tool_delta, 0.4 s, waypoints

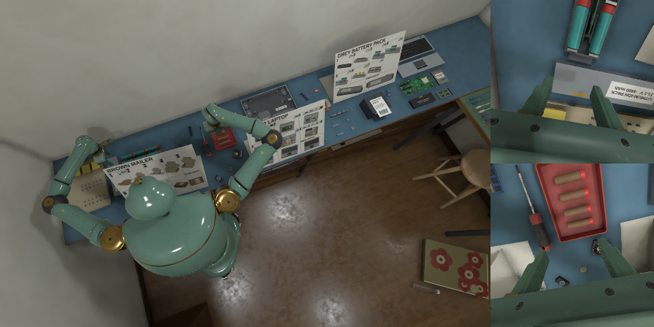R -168 1192 545, 0 100 0, 94 0 34, 73. L -773 1284 438, 0 100 0, 34 0 -94, 55. Base. Camera 1354, -2 95 30, 100 2 0

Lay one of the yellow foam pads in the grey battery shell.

R500500500 L413481505500500499507 B500500500
